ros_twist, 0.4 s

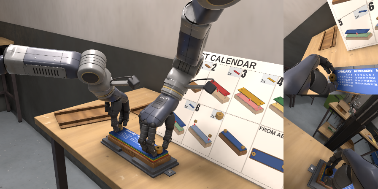R 379 -91 58, 0 0 -100, -100 3 0, 29, tips 15 25 125, 24 69 125, 6 69 126, -10 40 66, -22 39 60. L 382 87 59, 0 0 -100, -87 -49 0, 29, tips 15 -25 124, 24 -69 125, 7 -69 125, -10 -40 66, -21 -40 59. Base. Camera -85 -575 441, 61 72 -33, 76 -65 -1

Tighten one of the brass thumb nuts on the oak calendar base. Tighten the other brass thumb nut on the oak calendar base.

right_twist: {linear: {x: 0.000, y: 0.001, z: -0.002}, angular: {x: -0.02, y: -0.01, z: -0.12}}
right_gripper: {position: 0.016}
right_thumb: {thumb_x: 0.000, thumb_y: 0.009, thumb_z: -0.005}
right_index: {index_x: -0.002, index_y: -0.007, index_z: -0.003}
right_middle: {middle_x: 0.000, middle_y: -0.005, middle_z: -0.002}
right_ring: {ring_x: 0.000, ring_y: 0.000, ring_z: -0.003}
right_little: {little_x: 0.000, little_y: 0.000, little_z: 0.000}
left_twist: {linear: {x: -0.001, y: -0.002, z: -0.002}, angular: {x: 0.00, y: 0.01, z: -0.11}}
left_gripper: {position: 0.019}
left_thumb: {thumb_x: 0.001, thumb_y: 0.005, thumb_z: 0.000}
left_index: {index_x: 0.000, index_y: 0.009, index_z: 0.000}
left_middle: {middle_x: 0.000, middle_y: 0.009, middle_z: 0.000}
left_ring: {ring_x: 0.000, ring_y: 0.000, ring_z: 0.000}
left_little: {little_x: 0.000, little_y: 0.000, little_z: 0.000}
cmd_vel: {linear: {x: 0.000, y: 0.000}, angular: {z: 0.000}}
